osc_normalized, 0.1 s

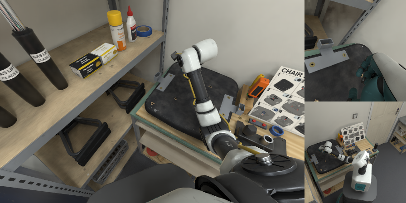R 521 -371 233, 0 0 -100, 96 -28 0, 15, tips 17 26 106, 17 68 108, 6 44 74, -10 40 66, -21 39 59. Base. Head -20 50. Camera 73 -31 677, 59 -22 -78, -34 -94 0

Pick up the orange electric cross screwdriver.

[-0.052, -0.073, 0.053, -0.006, -0.003, -0.077, 0.69, 0.000, 0.000, 0.000, 0.000, 0.000, 0.000, 0.000, 0.000, 0.000, 0.000, 0.000, 0.000, 0.000, 0.000, 0.000, 0.000, 0.000, 0.000, 0.000, 0.000]
